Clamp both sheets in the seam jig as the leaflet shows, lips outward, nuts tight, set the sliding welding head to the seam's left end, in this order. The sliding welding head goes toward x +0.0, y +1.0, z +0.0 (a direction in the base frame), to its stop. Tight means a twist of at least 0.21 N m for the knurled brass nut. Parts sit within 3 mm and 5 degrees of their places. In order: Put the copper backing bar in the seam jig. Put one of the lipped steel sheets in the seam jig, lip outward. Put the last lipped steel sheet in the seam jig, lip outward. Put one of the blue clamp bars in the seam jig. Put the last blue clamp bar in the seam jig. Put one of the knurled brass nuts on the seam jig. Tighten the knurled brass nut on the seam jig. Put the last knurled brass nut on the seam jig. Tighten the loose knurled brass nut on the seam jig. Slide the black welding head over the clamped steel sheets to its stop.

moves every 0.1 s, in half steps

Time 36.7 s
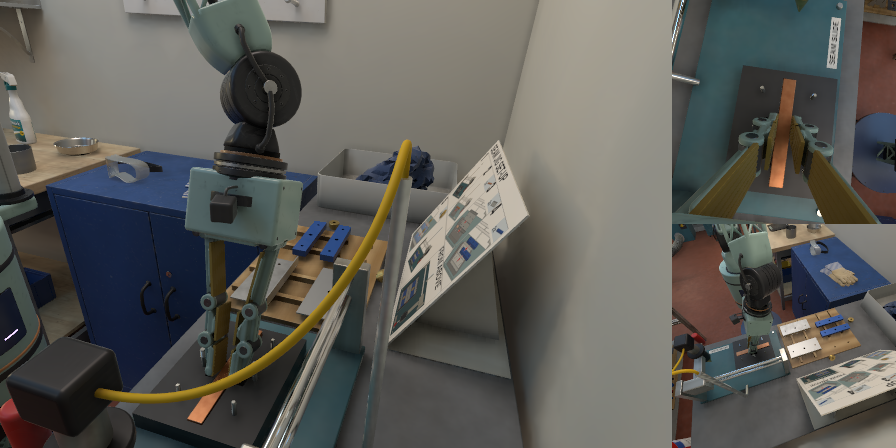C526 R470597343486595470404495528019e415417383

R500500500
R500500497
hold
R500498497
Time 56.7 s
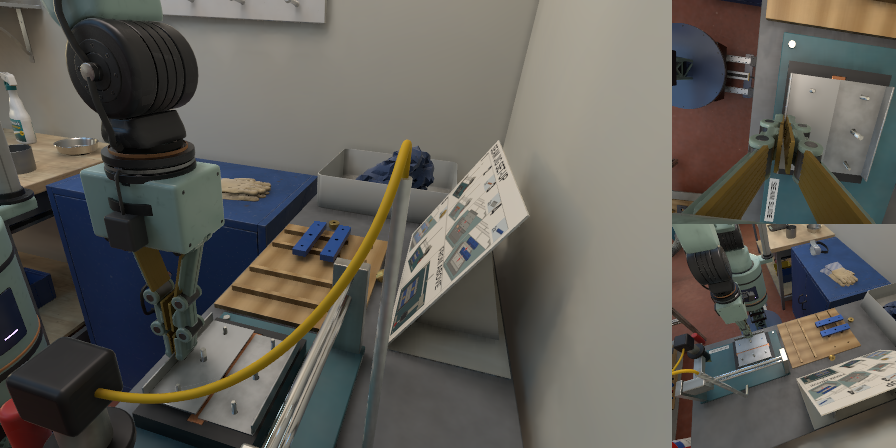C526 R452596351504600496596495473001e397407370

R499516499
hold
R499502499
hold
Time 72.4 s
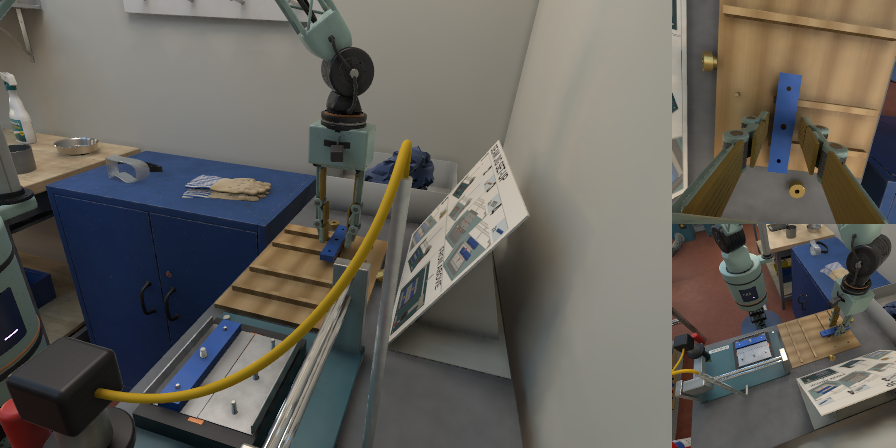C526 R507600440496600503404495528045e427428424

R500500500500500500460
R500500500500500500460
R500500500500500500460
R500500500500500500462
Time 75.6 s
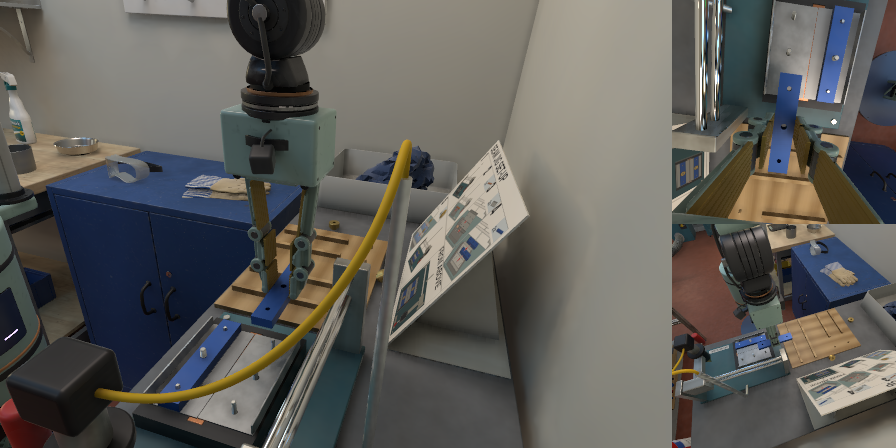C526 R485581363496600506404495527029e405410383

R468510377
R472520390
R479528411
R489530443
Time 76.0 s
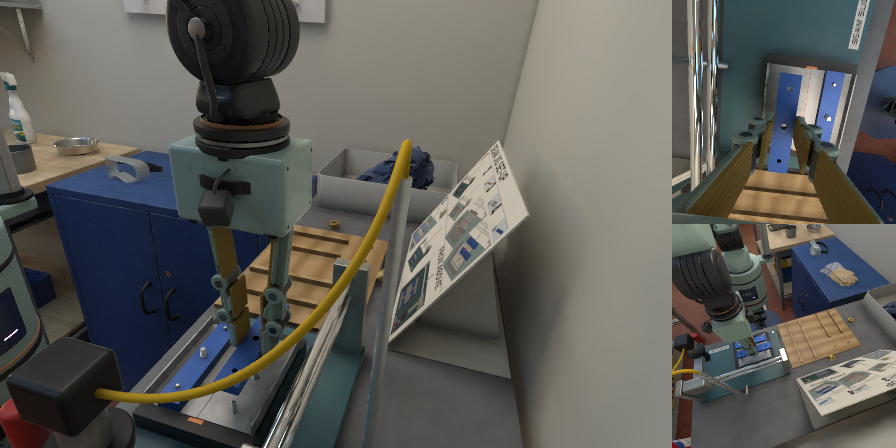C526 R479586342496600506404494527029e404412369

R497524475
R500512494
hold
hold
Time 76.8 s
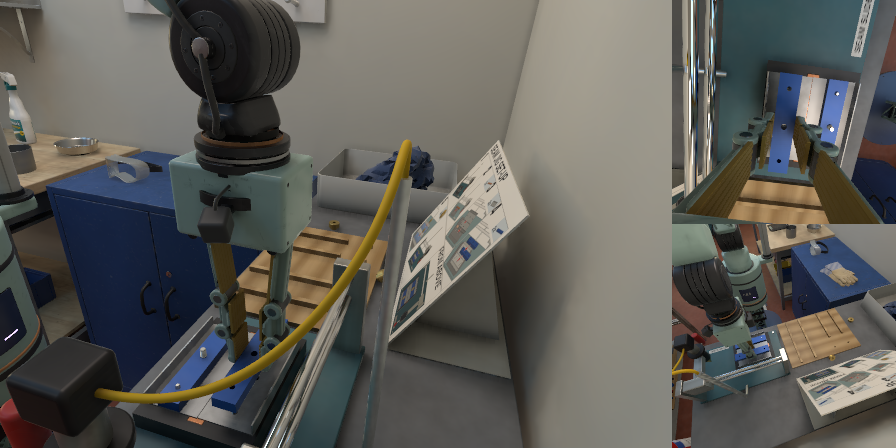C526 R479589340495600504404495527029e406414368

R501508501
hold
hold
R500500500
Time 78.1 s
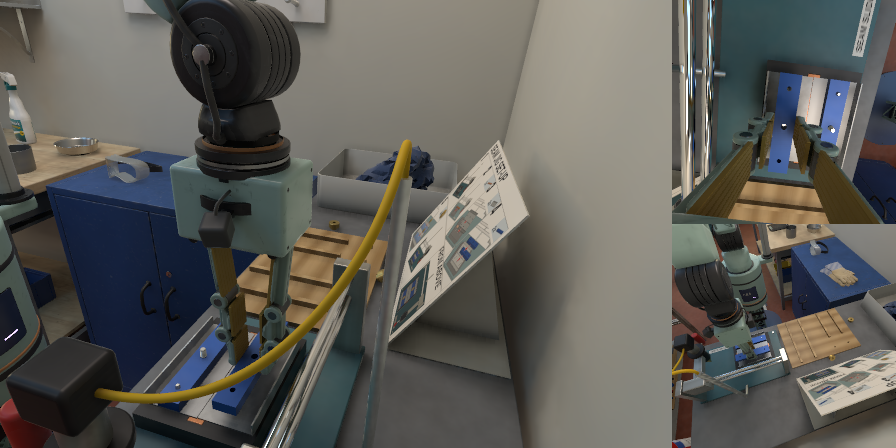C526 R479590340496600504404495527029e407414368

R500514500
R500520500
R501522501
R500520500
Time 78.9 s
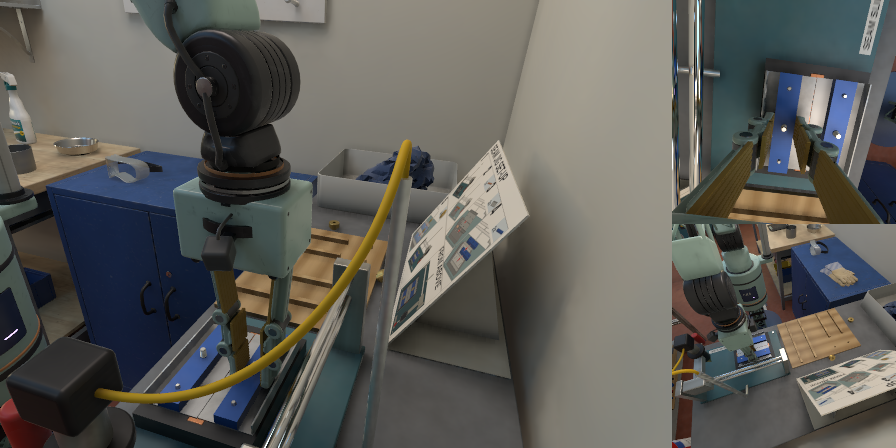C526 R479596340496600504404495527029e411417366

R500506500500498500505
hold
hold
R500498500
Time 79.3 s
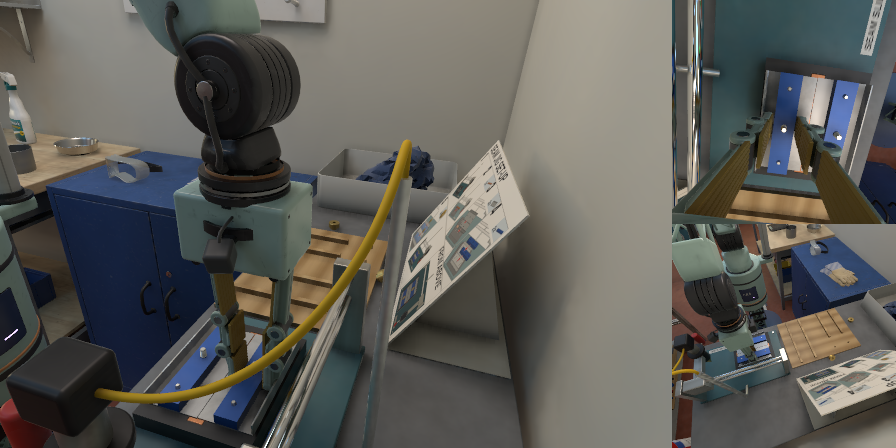C526 R479597340495600504404495526034e411418366

R501486501
R501470504
R501448521500494500500
R498436547500484500500
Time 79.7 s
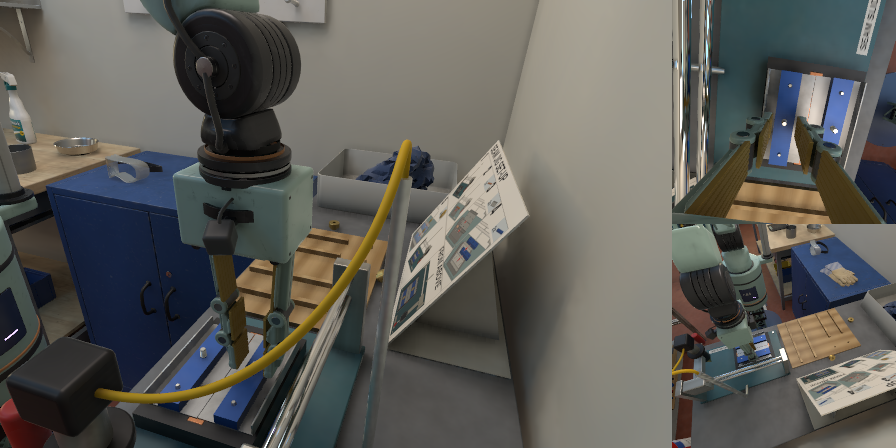C526 R480590342496600504403495525034e407414369

R497446585501468499500
R501470615503454500500
R515490626503446503500
R534498625504440501500
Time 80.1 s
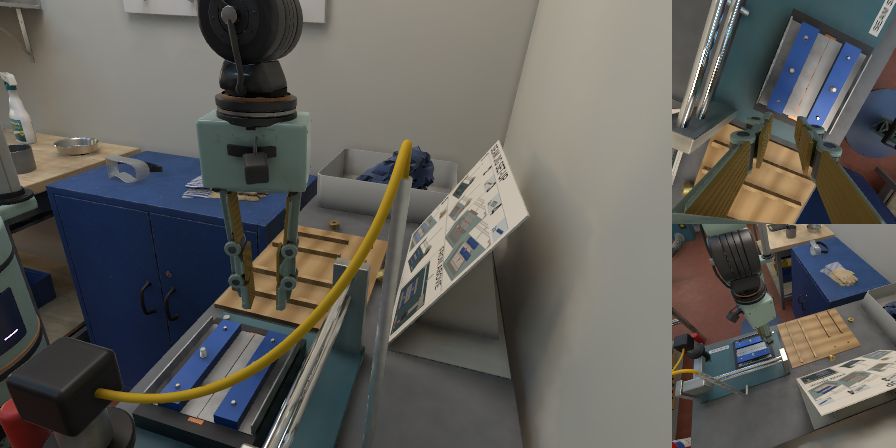C526 R481582364495600502400495494034e402409382

R559502610506434503500
R582500596508432503500
R595500587508432503500
R599498579507430501500
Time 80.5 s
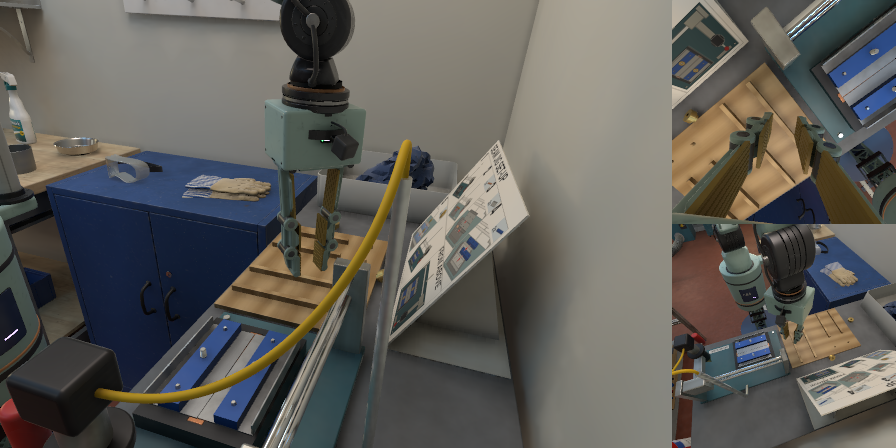C526 R497582386492600501415493447034e413415392

R604498582507432501500
R607500582506434500500
R606508584506438500500
R599516582504444499500
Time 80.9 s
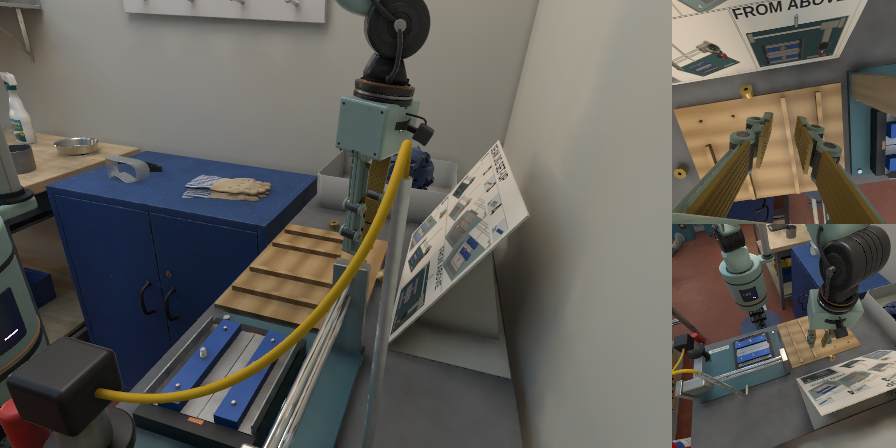C526 R519581405488599499451493413034e428427402

R583540564504454499500
R559556543504464496500
R535556521504478496500
R513540510503488494500
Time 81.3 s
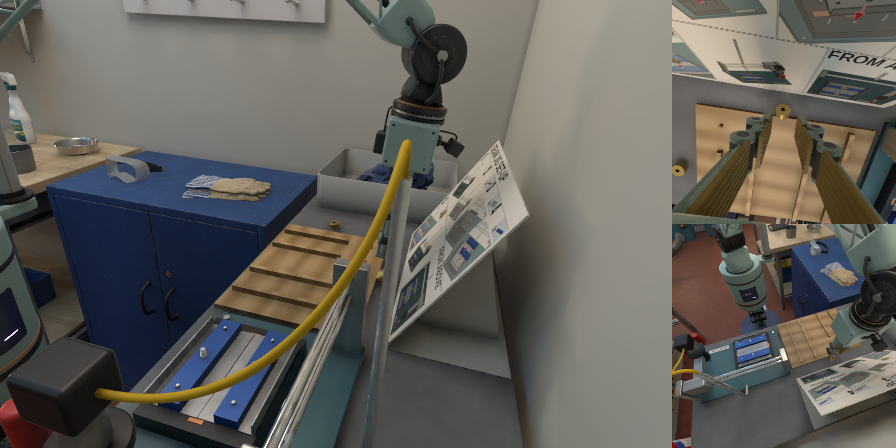C526 R532591416487599497477494403034e440440408

R504520501
R501506499
hold
R500502500
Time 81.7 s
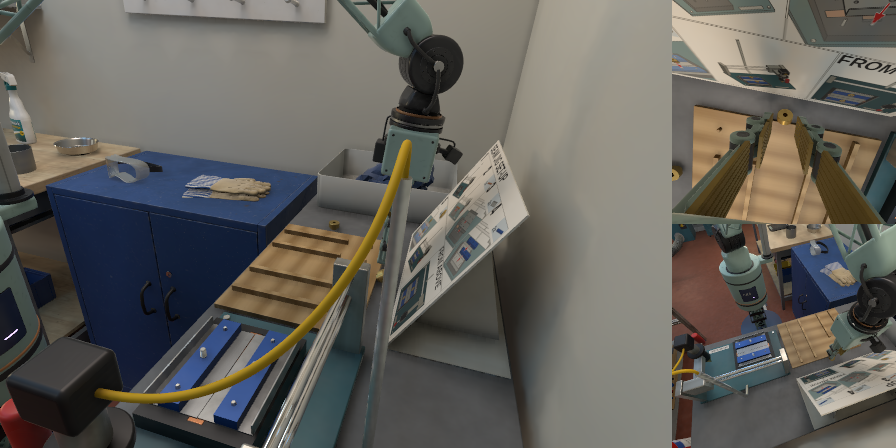C526 R533593416489599497479495402034e441440408

R497502500500500500509
R497512500
R494526500
R494540500500498500500
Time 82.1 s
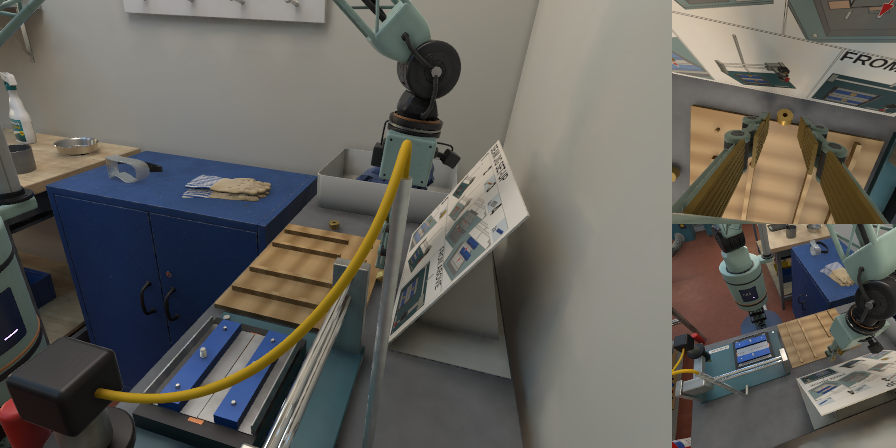C526 R532596416489599497479495402043e441441408

R496548499
R499540501
R501522501
R501506501
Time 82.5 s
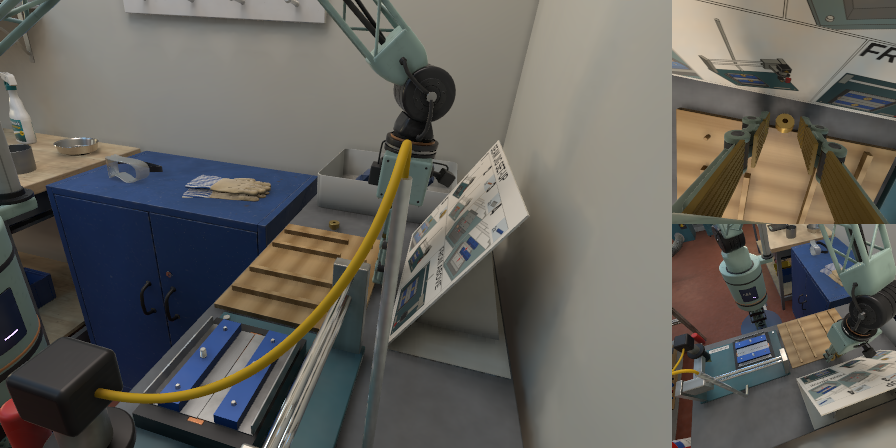C526 R532604416489599497480495402043e444445408

hold
hold
hold
R500500500500500500460
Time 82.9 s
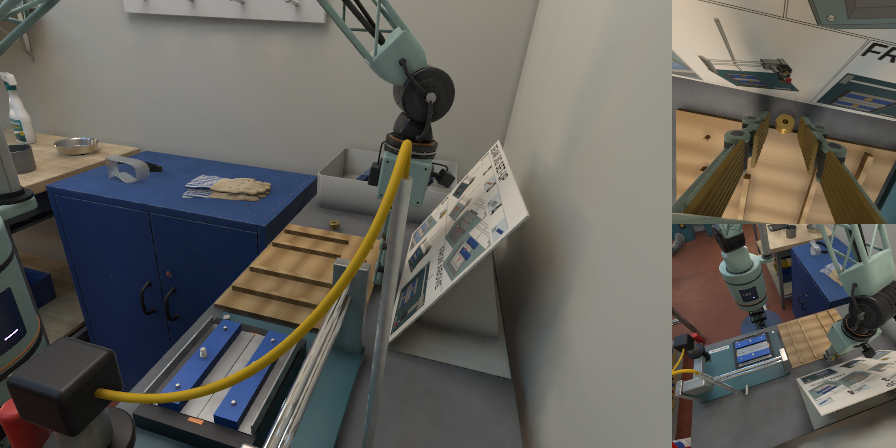C526 R532604416489599497480495402043e444445408

R500500500500500500460
R500500500500500500460
R500500500500500500464
hold
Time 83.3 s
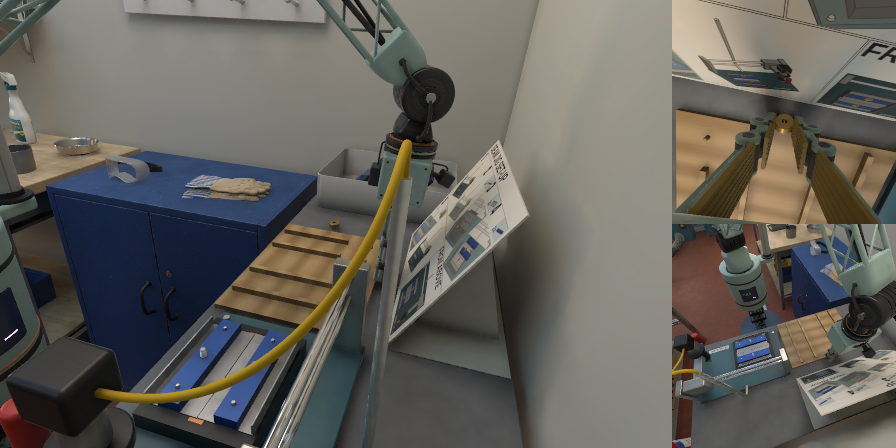C526 R532604416489599497480495402025e444445408

hold
hold
R500492500
R500482500
R500466500
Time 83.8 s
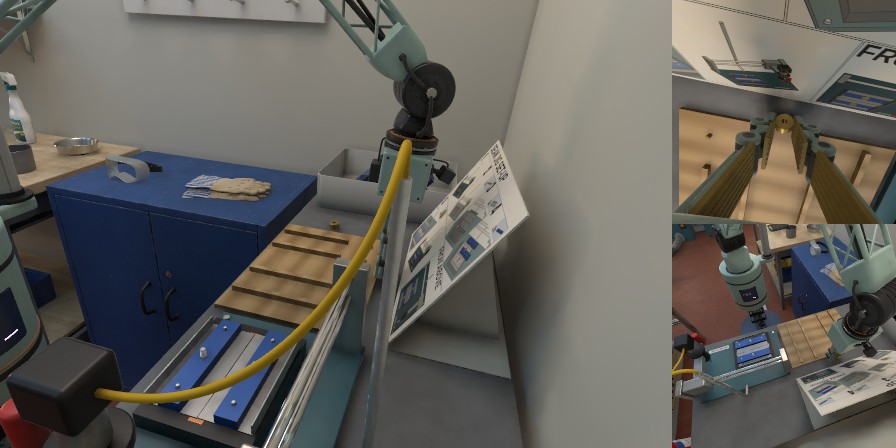C526 R532602416490599497480495402024e444444408

R500452500
R499430499
R494416494
R484420482
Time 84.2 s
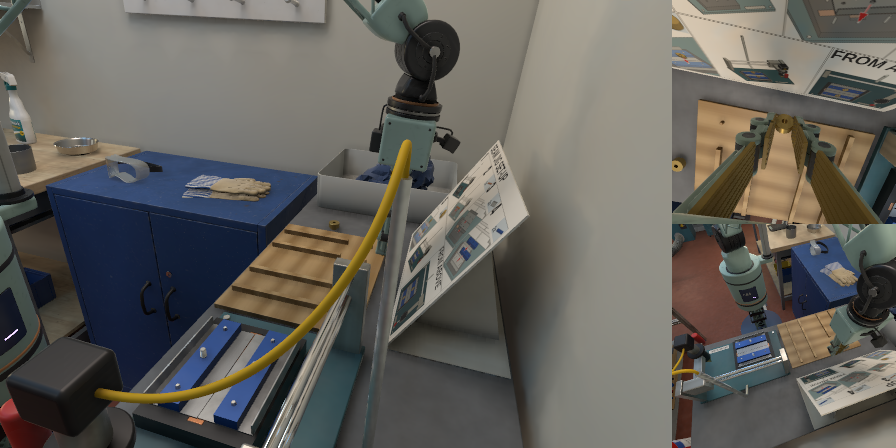C526 R531586415490599497480495402024e437437408

R473438470
R473466470
R477486480
R490498490
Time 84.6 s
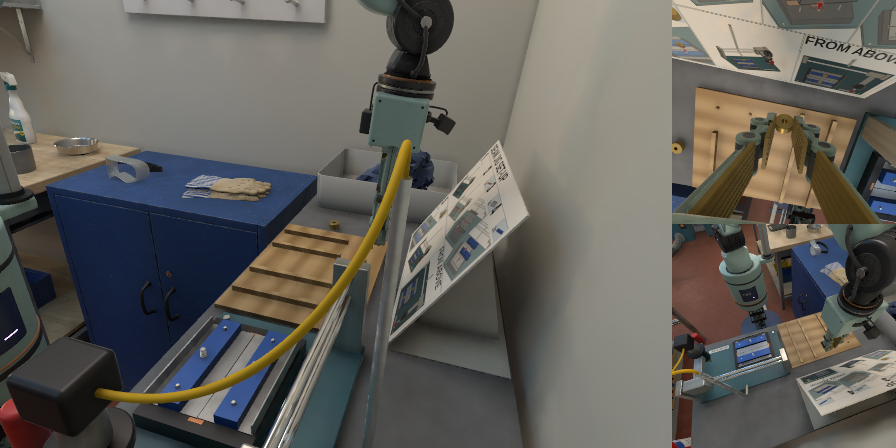C526 R526579410490599498480496402024e431430404

R497500497
hold
hold
R493500493
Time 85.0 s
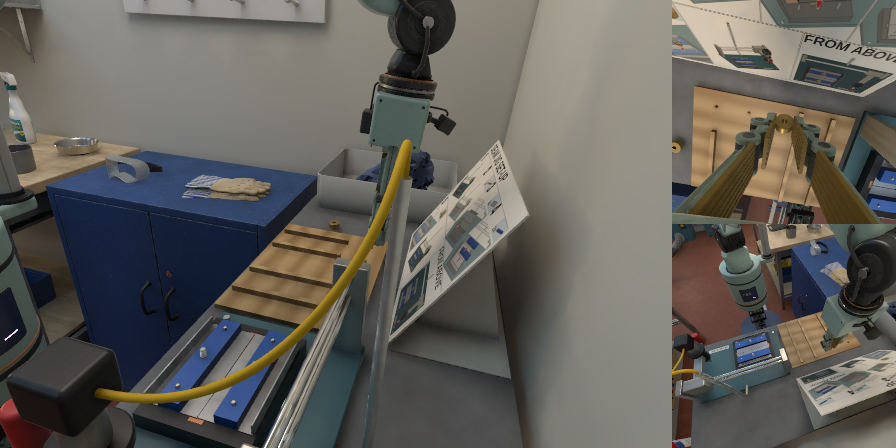C526 R525580410489599497480495402024e431430404

R480502483500504497500
R459500465499516490500
R441496452494530483500
R431492442490540476500
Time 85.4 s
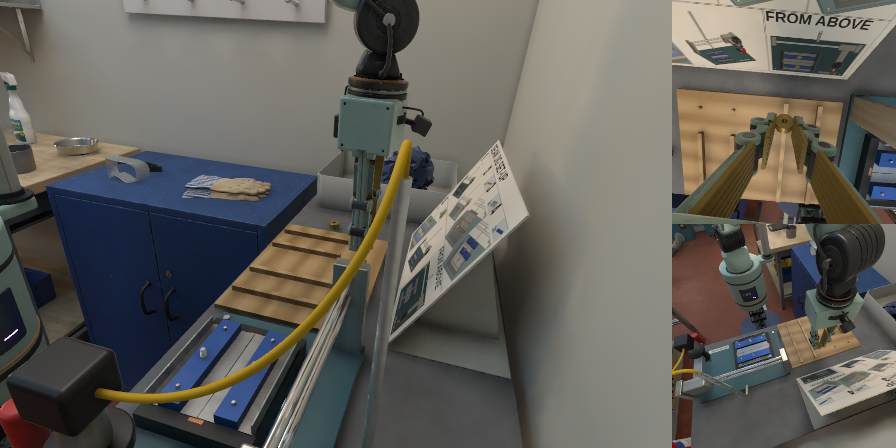C526 R516580401498600496464496407024e423422401

R431492439486546475500
R438494446485544479500
R449498457484538484500
R456500465483536489500
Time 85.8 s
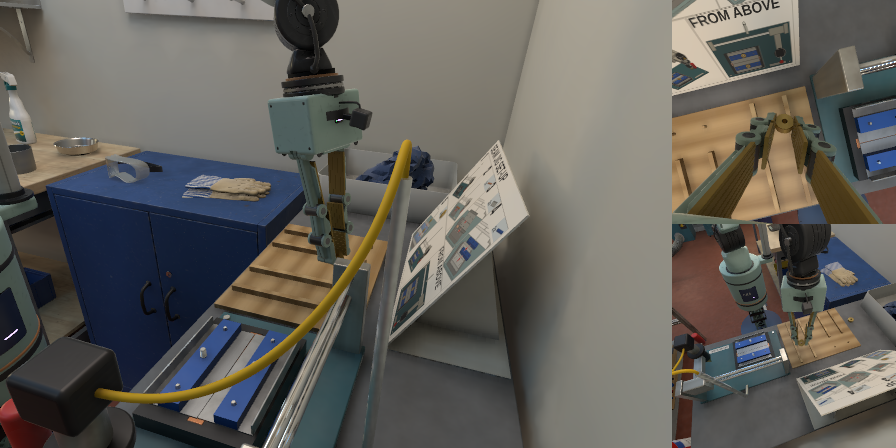C526 R504579389512598486436497423024e407410399

R462500467484532490500
R466500469484530490500
R470504467483530491500
R472504469483532491500
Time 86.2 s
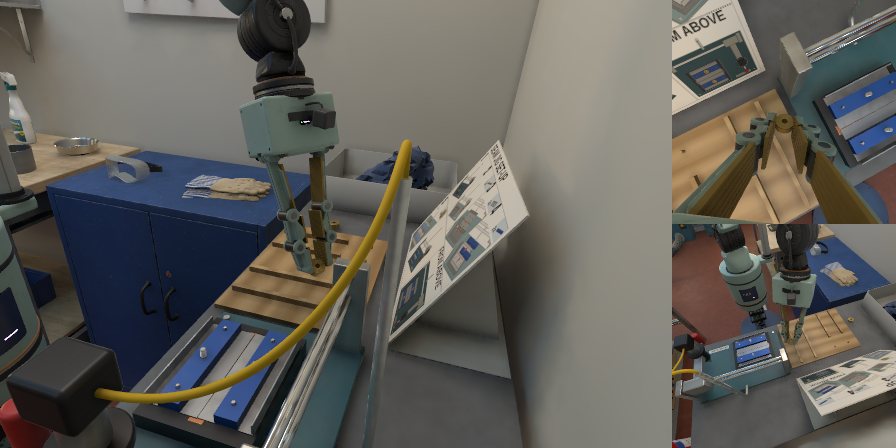C526 R496579382515595473420496440024e402408402

R470500467480532491500
R466496466480532491500
R463496463477536491500
R453496456475542491500
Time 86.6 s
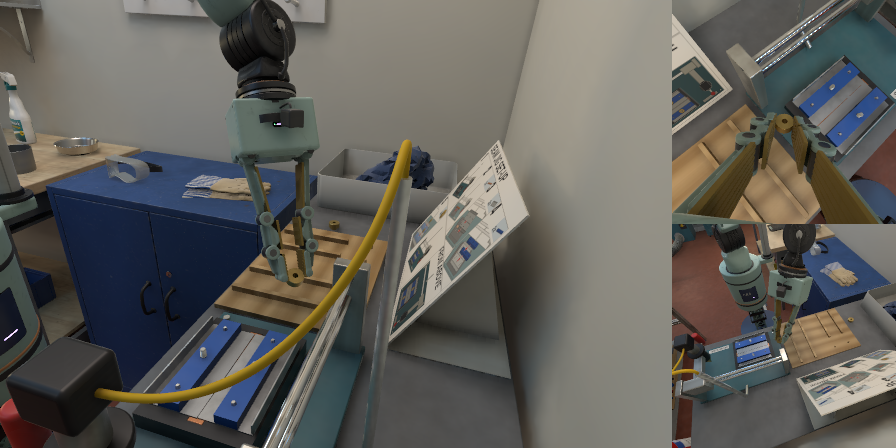C526 R488579373513590458407496463024e402407405

R449496452470546493500
R445498445466550494500
R442500442465552498500
R437506439463554503500
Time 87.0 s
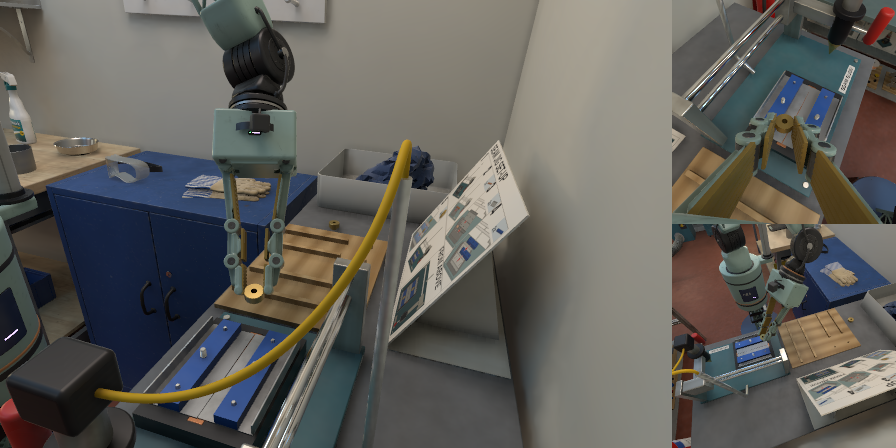C526 R475578361498578438400496499024e408411410

R432516438465552504500
R444534446467546507500
R458544460473536507500
R479544479483522506500
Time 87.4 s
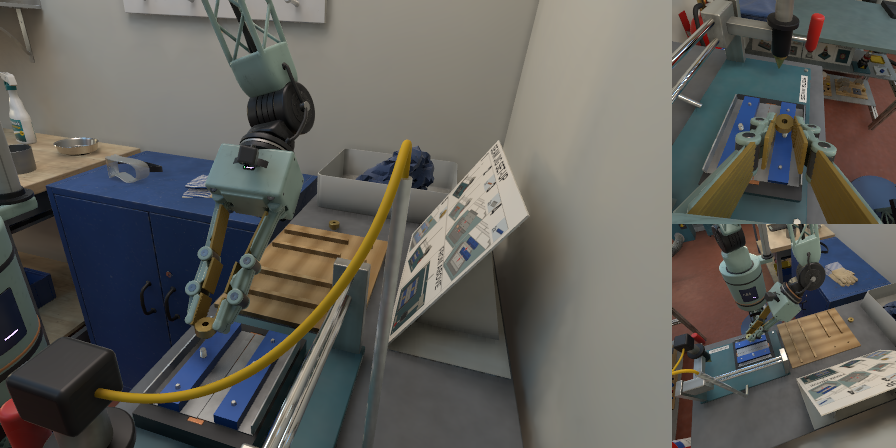C526 R463585350475565428405496530024e425425410

R489530491
R496514499
hold
R501500501
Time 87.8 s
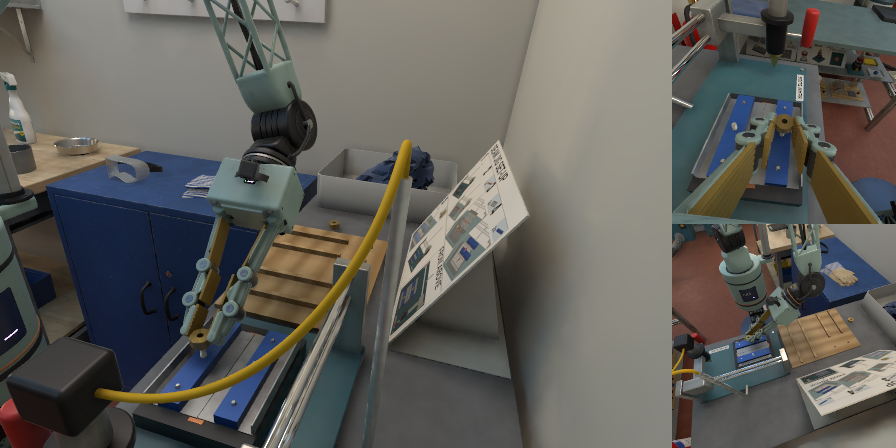C526 R462588350474563427405496531024e430430411

hold
hold
R503504500
R504510501
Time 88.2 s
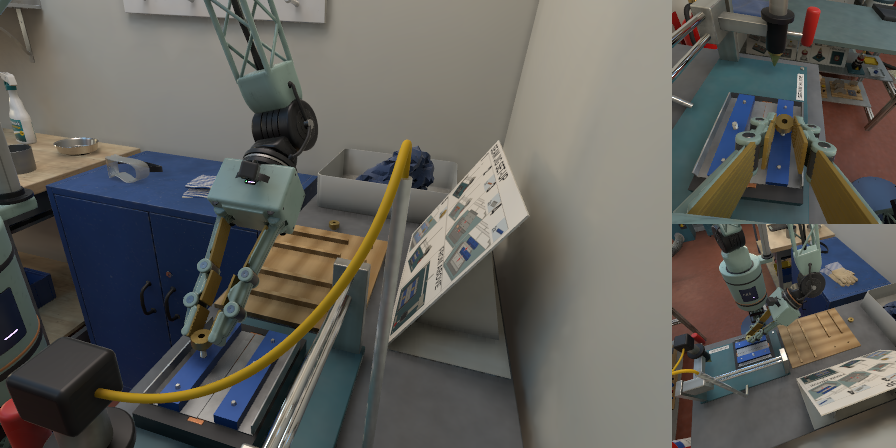C526 R463589350474564427405496531024e430430411

R503512500
R500512500
R500510500500500500500
hold
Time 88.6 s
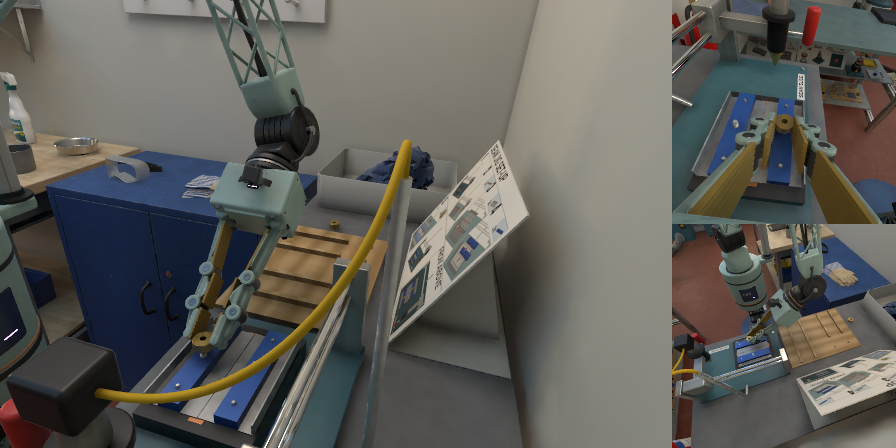C526 R463590350473562426405496531024e433432412

hold
R500502500
R499498499
R499496499
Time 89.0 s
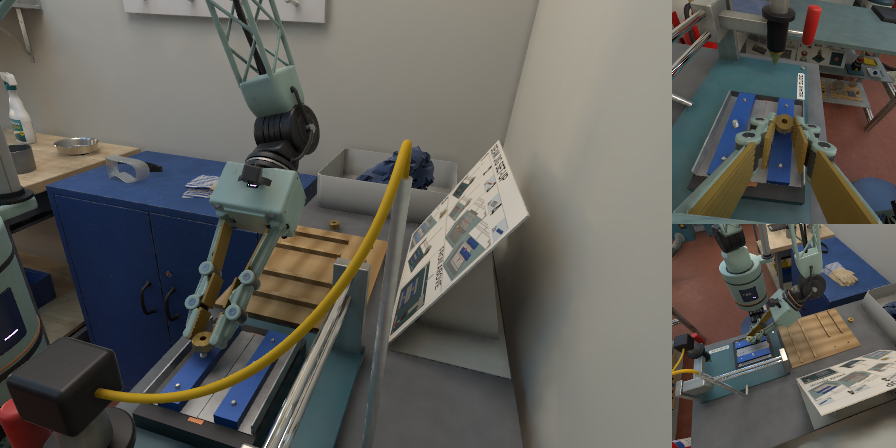C526 R463589350473563427405496531024e432431411

R496498499
R496504499
R497508500
R499506501
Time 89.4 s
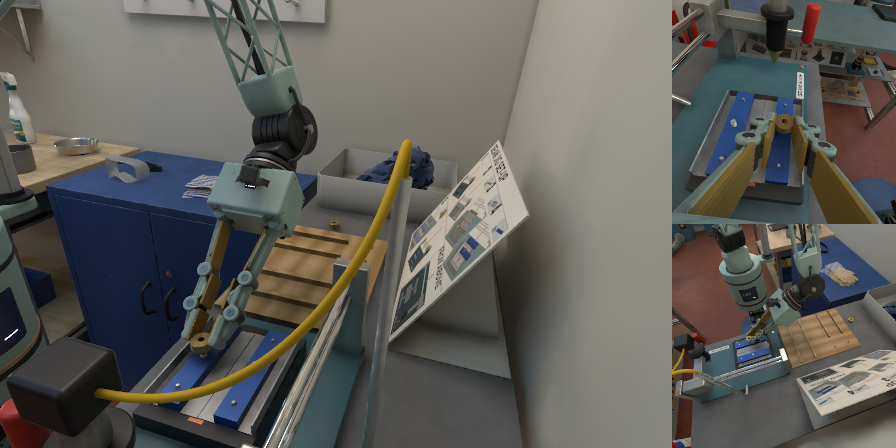C526 R462590350473563427405496531024e432431411

R499504499
hold
hold
R499500499500500500514
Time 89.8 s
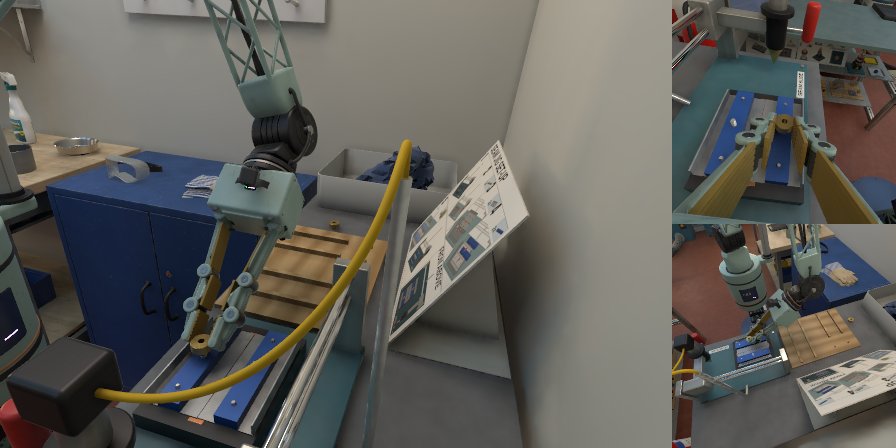C526 R462590350473563427405496531024e432431411

R499500499500500500513
hold
hold
hold
hold
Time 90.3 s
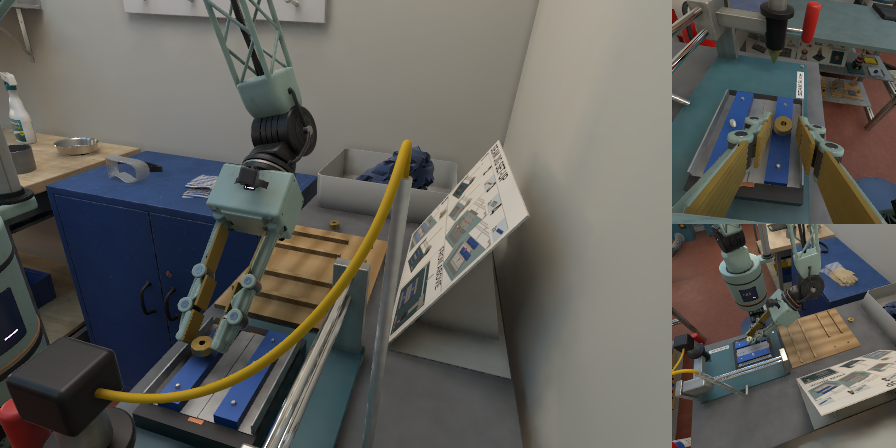C526 R462590350473563427405496531038e432431411

R500500500507500499500
R499500499518500496500
R499496496530502490500
R499494496538502487500
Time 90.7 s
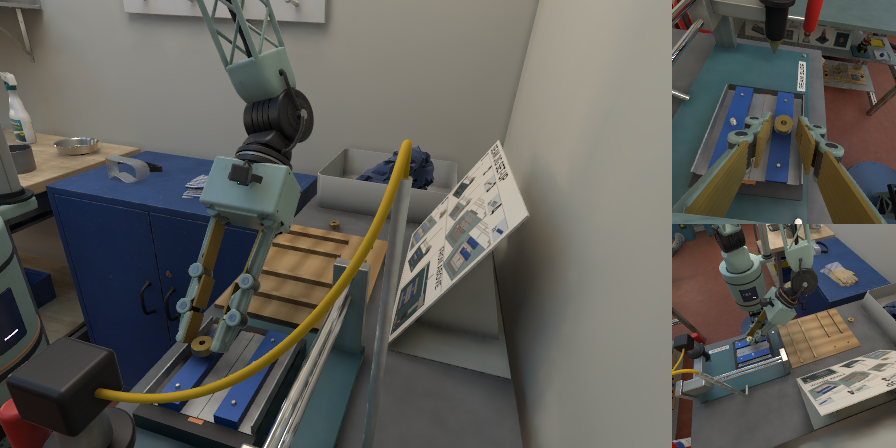C526 R462591349476574437405495531038e426426406

R497494492544500487500
R499494490548500486500
R500494492544492487500
R499494496537476492500
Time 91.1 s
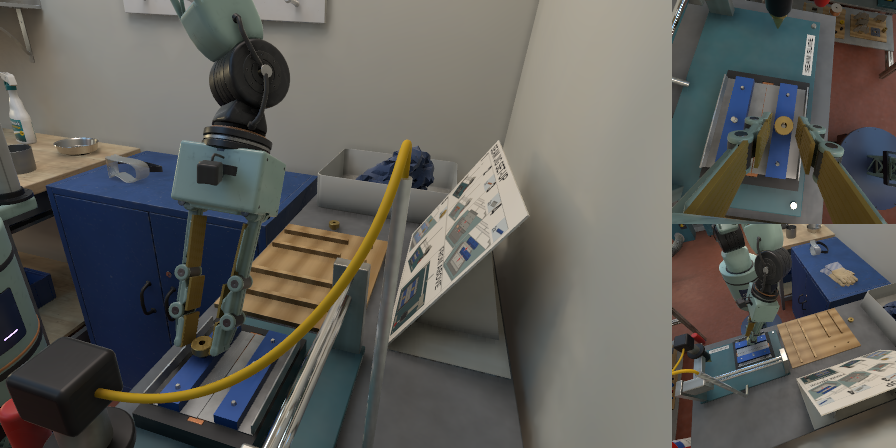C526 R462590348485591462403494525038e411414392

R499498499533464493500
R496498496528462494500
R496498496525466497500
R499498496523470500500
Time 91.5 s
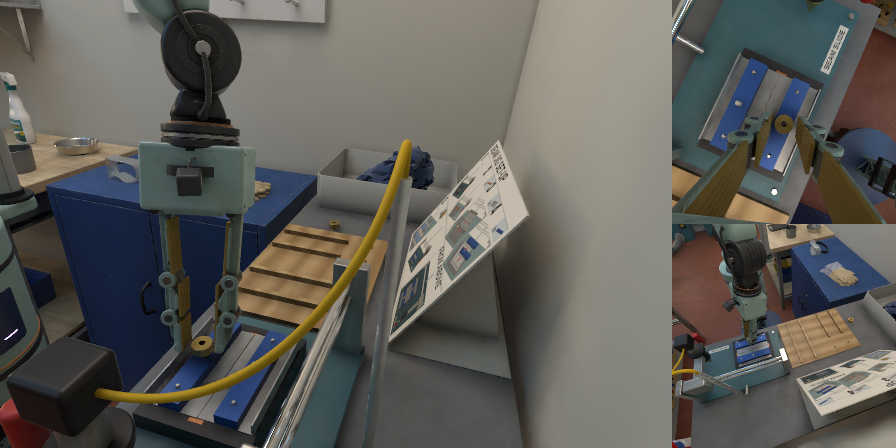C526 R461590348495597477400494497038e400407384

R500500494521472501500
R499500496520472500500
R500498497518470501500
R500498497518468504500
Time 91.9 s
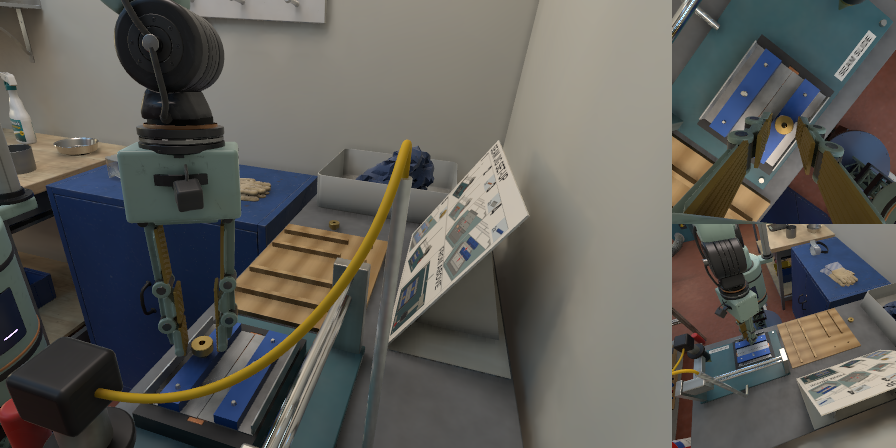C526 R462590347497599489404494474038e397406377

R501500496517466506500
R501502496517466506500
R500500497516470504500
R501500499510482501500
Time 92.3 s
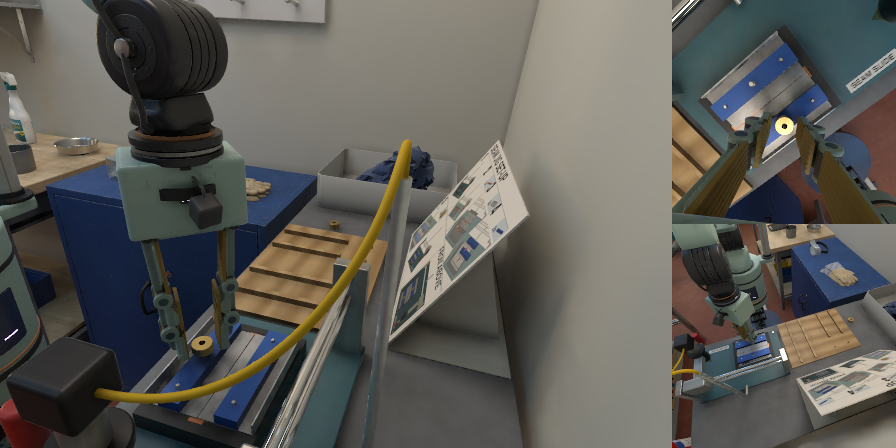C526 R462590347495600499412495452038e397407371

R500500500503494500500
hold
hold
R499500501500500500462
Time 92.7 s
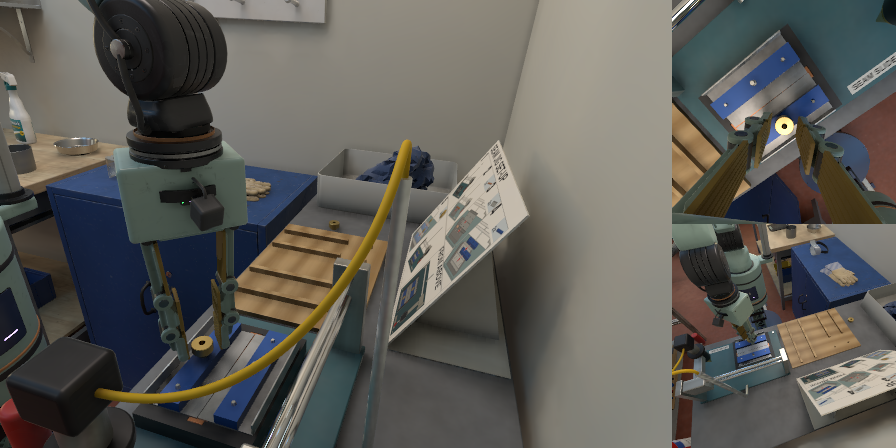C526 R462590347495600500413495451038e397408371

R499502501
hold
hold
hold
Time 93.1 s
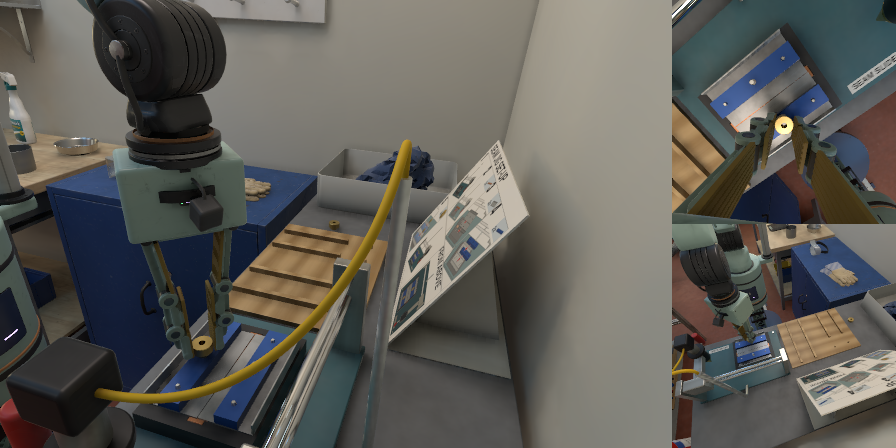C526 R462590347495600500413495451025e397408371

R500500500500506500500
R499502499500534500500
R499502499500564500500
R499504499500576500500
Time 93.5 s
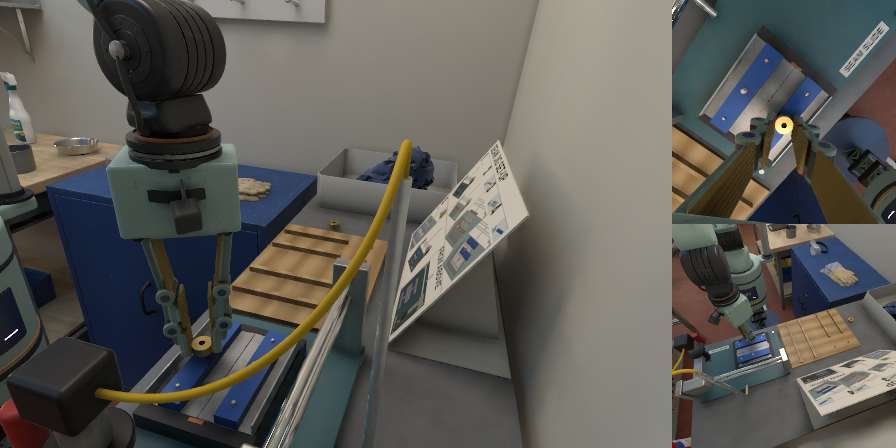C526 R462590347495600501402495481025e397408371

R499504499500578500500
R499504499500580500500
R499504499500580500500
R499504499500580500500
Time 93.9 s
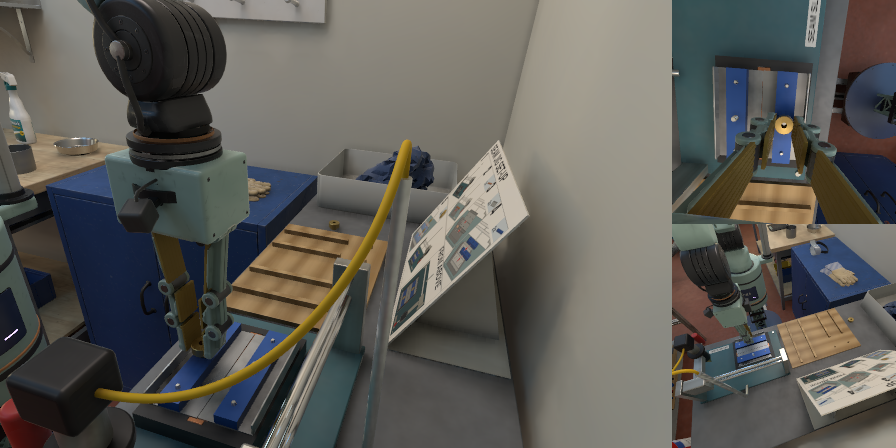C526 R461590346497600504408495540025e397408371

R499504499500580500500
R499504499500578500500
R496504499500578500500
R496504499500580500500
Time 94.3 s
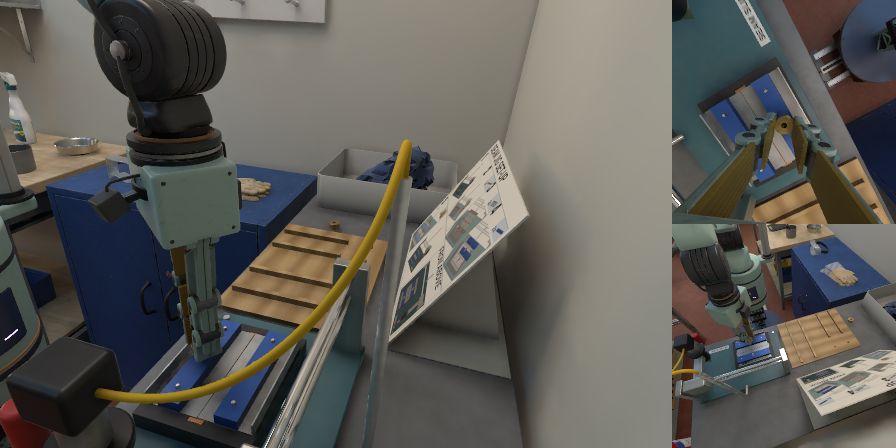C526 R460590346500600505447495585025e397408371

R496504499501580501500
R496504499501580501500
R496504499500578503500
R496504501500578503500
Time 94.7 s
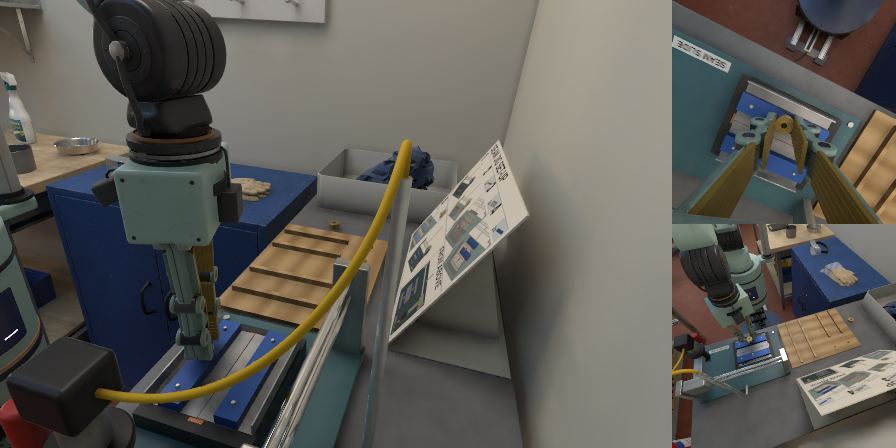C526 R459590347503600505504495600025e397408371

R496506501501580501500
R496506501500580500500
R497506500501580501500
R496506501501578501500
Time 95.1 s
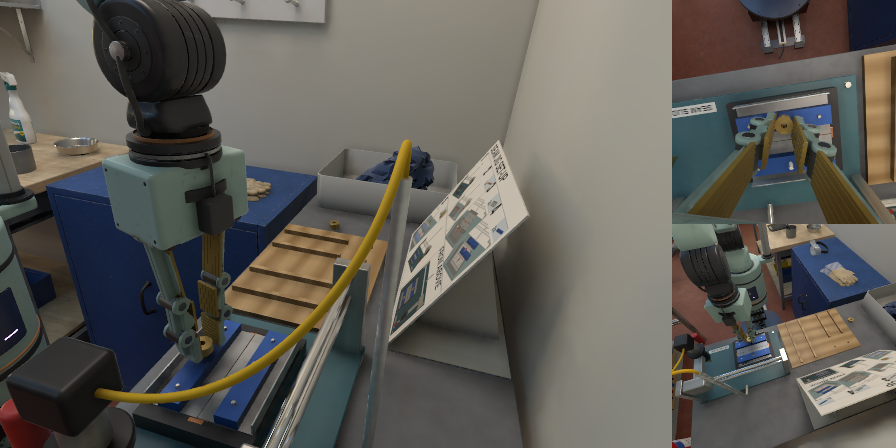C526 R459590347505600503560495580025e397408371

R496506501501580501500
R496506501501580501500
R496506501501578501500
R496506501501580501500
